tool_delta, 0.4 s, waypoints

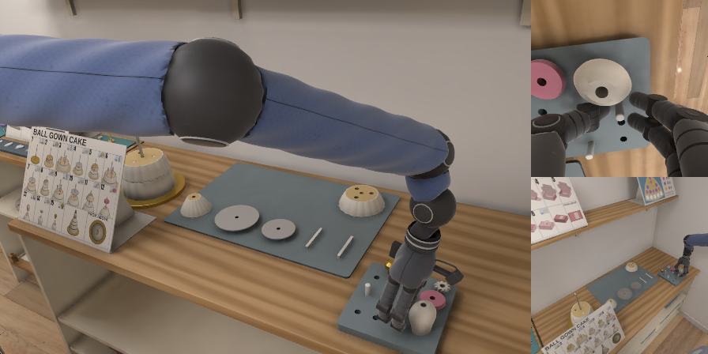R 202 731 709, -16 99 5, -65 -7 -76, 23, tips 0 -23 177, 15 22 178, -15 22 178. Base. Camera 788, -5 49 87, 100 10 0

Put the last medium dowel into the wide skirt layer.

R500501499500500500493t500505500i500495500m500495500 B500500500
